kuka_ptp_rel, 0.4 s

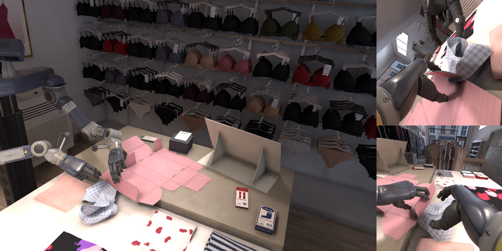R joints 38 67 -76 87 39 -45 69, 656 -76 95, 30 54 -79, 95 -16 25, 66, tips 15 6 124, 24 88 125, 6 87 125, -10 40 66, -21 39 60. L joints 9 52 -32 58 56 -45 -49, 716 19 37, 47 -19 -86, -49 76 -43, 74, tips 12 -6 126, 23 -91 127, 7 -97 125, -10 -41 61, -21 -40 55. Torso joints 516. Base. Camera 1460 -783 820, -40 82 -41, 88 46 7

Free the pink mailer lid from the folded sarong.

R: PTP_REL {A1 -2.89, A2 -0.71, A3 -0.04, A4 2.23, A5 -4.57, A6 -4.78, A7 7.01}
R: GRIP(67.8)
R: SET_thumb({thumb_x -0.1, thumb_y -1.0, thumb_z 0.0})
R: SET_middle({middle_x 0.0, middle_y 1.0, middle_z 0.0})
L: PTP_REL {A1 0.08, A2 -0.15, A3 -0.03, A4 0.24, A5 -0.09, A6 -0.01, A7 0.07}
L: GRIP(64.8)
L: SET_thumb({thumb_x 0.2, thumb_y 1.8, thumb_z -1.4})
L: SET_index({index_x -0.1, index_y 0.5, index_z -1.0})
L: SET_middle({middle_x 0.0, middle_y 0.9, middle_z 0.0})
L: SET_ring({ring_x 0.1, ring_y -1.0, ring_z -3.3})
L: SET_little({little_x -0.7, little_y -0.6, little_z -2.3})
